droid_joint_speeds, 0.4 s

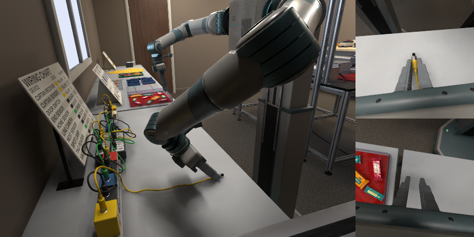R joints 89 86 -108 122 85 -82 36, 363 -496 128, -17 0 -99, 0 100 0, 24. L joints 79 47 -119 99 110 -78 49, 380 300 17, -64 -6 -77, -9 100 0, 13. Torso joints 798. Base. Camera 624 841 447, -22 -90 -36, -96 26 -6

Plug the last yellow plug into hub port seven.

[0.00, 0.00, 0.00, 0.00, -0.01, 0.01, 0.00, 0.81, 0.15, 0.08, -0.01, 0.21, -0.04, 0.03, 0.13, 1.00, 0.003, 0.000, 0.000, 0.000]
